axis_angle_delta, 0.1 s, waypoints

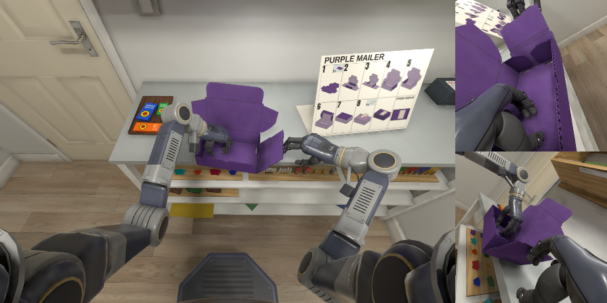R 458 -218 882, 34 38 -86, 48 71 51, 46, tips 15 16 125, 23 77 125, 6 78 125, -10 40 66, -21 39 59. L 520 34 817, 1 1 -100, -28 96 0, 29, tips 16 -24 124, 23 -66 125, 6 -68 125, -10 -40 62, -22 -39 57. Base. Head 0 55. Camera 100 -1 1416, 57 0 -82, 0 -100 0

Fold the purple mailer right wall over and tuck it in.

right position: 1.3 3.6 1.7; rotation: -0.04 -0.01 1.00 8.2; gripper: 4.6; index: 0.1 0.1 0.0; middle: 0.0 0.0 0.0; ring: 0.0 0.0 0.0; little: 0.0 0.0 0.0
left position: -0.2 0.0 -1.4; rotation: -0.72 0.36 -0.60 0.8; gripper: 2.8; thumb: -0.1 -0.2 0.0; index: 0.0 -0.1 0.1; middle: 0.0 -0.1 0.1; ring: 0.0 0.0 0.1; little: 0.1 0.0 0.1
base: 0.0 0.1 0.0
head: 0.2 -0.3
